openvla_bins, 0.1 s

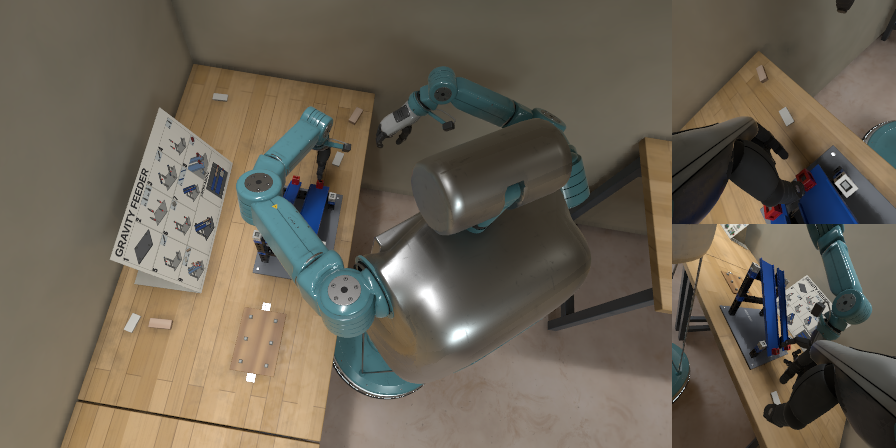R 149 -224 1243, -5 36 93, -96 24 -14, 21, tips 15 22 125, 15 73 125, 6 43 74. L -42 -156 1309, -10 78 62, -13 61 -78, 24, tips 15 -20 124, 15 -74 125, 7 -44 74. Base. Camera 1282, 5 -36 -93

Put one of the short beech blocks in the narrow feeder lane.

128 128 128 128 128 128 58 128 128 128 128 128 128 128 128 128 126 128 126 129 128 128 64 128 128 128 128 128 128 128 128 128 128 128 128
